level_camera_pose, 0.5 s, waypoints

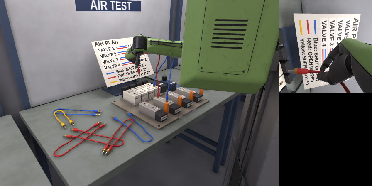R -11 264 1074, 41 59 69, -85 -2 53, 0, tips 20 38 125, 21 56 126, 6 33 91, -10 39 106. Base. Camera 1361, 0 39 92, 100 0 0
R497566519541559569415498553000t500500500i500500500m500500500r500500500 B500500500

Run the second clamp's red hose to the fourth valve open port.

R508564533551556565427488567000t500503500i500498499m500501501r501498498
